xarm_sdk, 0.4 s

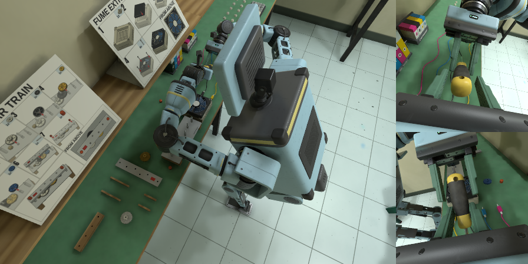R 456 -243 963, 0 87 -49, 100 0 1, 30. L 454 -208 980, 1 -81 -58, -100 -1 -1, 55. Base. Camera 119 595 1892, 21 -43 -88, -90 -43 0
right.set_servo_cartesian([455.9, -243.3, 963.1, 179.4, -60.3, 90.8])
right.set_gripper_position(235)
left.set_servo_cartesian([453.8, -208.2, 979.6, -179.1, -54.5, -90.2])
left.set_gripper_position(424)
base.move(0.0, 0.0, 0.0)

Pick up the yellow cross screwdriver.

right.set_servo_cartesian([456.0, -243.3, 963.3, 179.4, -60.3, 90.8])
right.set_gripper_position(0)
left.set_servo_cartesian([454.8, -209.0, 980.7, -179.0, -54.5, -90.3])
left.set_gripper_position(115)
base.move(0.0, -0.1, 0.0)
